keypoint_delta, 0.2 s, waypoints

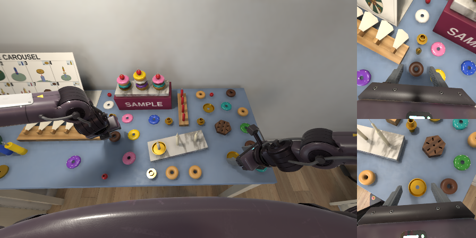R 232 576 217, -24 91 35, 82 0 57, 76. L -291 564 320, -17 91 38, 91 0 41, 68. Base. Head -2 56. Camera 633, 0 83 56, 100 0 0

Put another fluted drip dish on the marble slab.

R501515501500500500500500500 L500500500 B500500500
